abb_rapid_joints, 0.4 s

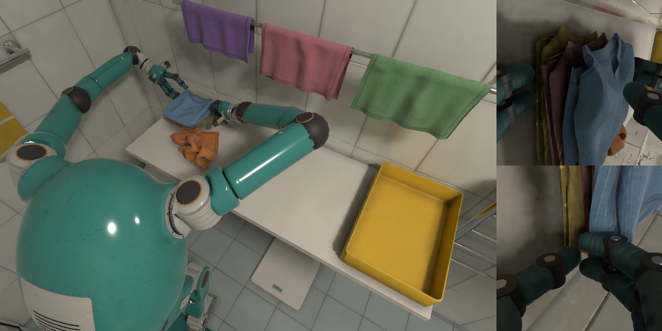R joints 121 76 -107 112 77 -8 11, 589 -85 901, 48 68 -56, 18 55 82, 0, tips 0 -7 144, 12 8 146, -12 7 146. L joints 98 46 -53 44 -49 84 -87, 654 89 923, -11 -84 -53, -16 -51 84, 70, tips 0 44 146, 12 -43 147, -12 -43 147. Torso joints 384. Base. Camera -203 -448 1667, 58 17 -79, 26 -97 -2
T_ROB_R: MoveAbsJ [120.5,76.0,-107.0,112.3,76.9,-8.4,11.0], vmax, fine, tool0;
T_ROB_R: g_MoveTo 0.0;
T_ROB_R: Set_thumb [0.0,-7.3,143.8];
T_ROB_R: Set_index [11.5,7.8,145.7];
T_ROB_R: Set_middle [-11.5,7.2,145.8];
T_ROB_L: MoveAbsJ [98.2,45.8,-53.1,44.0,-49.1,83.6,-87.1], vmax, fine, tool0;
T_ROB_L: g_MoveTo 69.9;
T_ROB_L: Set_thumb [0.0,44.2,145.7];
T_ROB_L: Set_index [11.5,-42.7,146.6];
T_ROB_L: Set_middle [-11.5,-42.8,146.6];
Set_torso [384.1];
Set_base [0.0,0.0,0.0];

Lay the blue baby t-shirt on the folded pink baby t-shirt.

T_ROB_R: MoveAbsJ [119.2,75.3,-105.0,112.1,74.4,-9.6,13.5], vmax, fine, tool0;
T_ROB_R: g_MoveTo 3.4;
T_ROB_R: Set_thumb [0.0,-10.8,145.3];
T_ROB_R: Set_index [11.5,9.5,146.9];
T_ROB_R: Set_middle [-11.5,10.0,147.0];
T_ROB_L: MoveAbsJ [98.0,45.8,-53.2,45.8,-49.3,82.3,-85.9], vmax, fine, tool0;
T_ROB_L: g_MoveTo 70.1;
T_ROB_L: Set_thumb [0.0,43.6,145.7];
T_ROB_L: Set_index [11.5,-43.2,146.8];
T_ROB_L: Set_middle [-11.5,-43.2,146.6];
Set_base [-0.1,0.0,0.0];
